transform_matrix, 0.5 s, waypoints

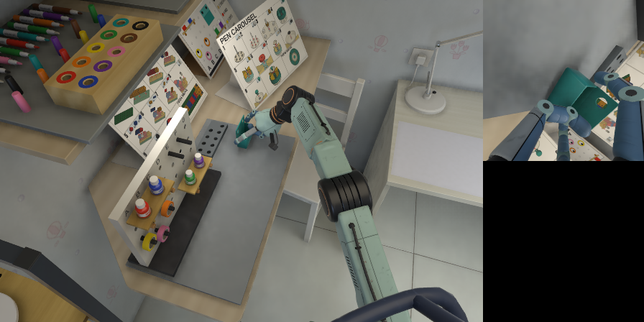R 603 -428 37, 60 14 -79, 77 17 61, 84, tips 0 27 99, 53 31 147, -54 31 147. Camera 155 264 938, 36 -51 -78, -84 -53 -4
matrix: -0.224 0.770 0.598 0.603 0.974 0.174 0.142 -0.428 0.005 0.614 -0.789 0.037; gripper: 0.084; thumb: 0.000 0.027 0.099; index: 0.053 0.031 0.147; middle: -0.054 0.031 0.147

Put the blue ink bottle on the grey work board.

matrix: -0.224 0.770 0.598 0.590 0.975 0.174 0.142 -0.420 0.005 0.614 -0.789 0.071; middle: -0.054 0.030 0.147
